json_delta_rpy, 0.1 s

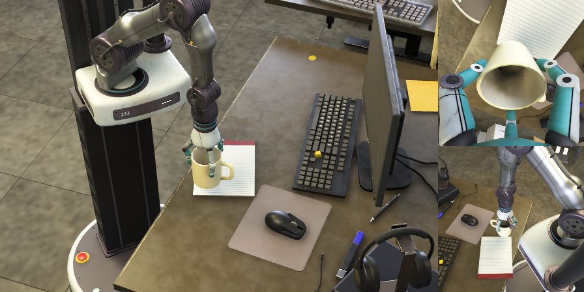R 294 138 130, 0 0 -100, 61 79 0, 73, tips 0 -43 123, 38 22 123, -37 21 123. Camera 1496 -372 1350, -68 31 -67, 43 90 -2

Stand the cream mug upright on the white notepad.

{"arm": {"position": {"x": -10.4, "y": 12.0, "z": -1.2}, "grip": 0.49}}
